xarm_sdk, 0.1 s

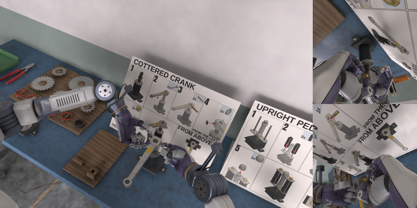R 564 -33 124, -2 100 0, 76 1 -64, 7, tips 17 32 106, 18 63 108, 6 43 74, -10 40 66, -21 39 59. L 561 -4 129, -3 -100 -2, 22 -3 97, 7, tips 18 -32 106, 18 -63 108, 7 -44 74, -10 -40 66, -21 -39 59. Base. Camera 109 -196 775, 66 28 -70, 48 -87 10
right.set_servo_cartesian([564.2, -32.9, 124.4, -90.1, -49.9, 1.0])
right.set_gripper_position(58)
right.move_thumb(17.4, 31.6, 106.3)
right.move_index(17.7, 63.2, 107.7)
right.move_middle(6.2, 43.1, 73.6)
right.move_ring(-10.3, 40.3, 65.6)
right.move_little(-21.4, 39.3, 59.2)
left.set_servo_cartesian([561.2, -4.0, 128.6, 91.1, 13.0, -1.7])
left.set_gripper_position(58)
left.move_thumb(17.6, -31.6, 106.2)
left.move_index(17.8, -62.8, 107.6)
left.move_middle(6.5, -43.6, 73.7)
left.move_ring(-9.9, -40.4, 65.7)
left.move_little(-21.4, -39.5, 59.3)
base.move(0.0, 0.0, 0.0)

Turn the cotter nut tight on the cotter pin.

right.set_servo_cartesian([564.1, -32.9, 125.4, -90.1, -49.9, 1.0])
right.set_gripper_position(45)
right.move_thumb(17.4, 33.6, 105.3)
right.move_index(17.7, 61.2, 106.7)
right.move_middle(6.1, 43.3, 73.9)
right.move_ring(-10.4, 40.2, 65.6)
right.move_little(-20.6, 39.3, 59.4)
left.set_servo_cartesian([561.1, -4.0, 128.5, 91.3, 18.6, -1.7])
left.set_gripper_position(30)
left.move_thumb(17.7, -34.6, 105.2)
left.move_index(17.8, -59.7, 106.6)
left.move_middle(6.5, -43.7, 74.0)
left.move_little(-21.4, -38.4, 59.5)
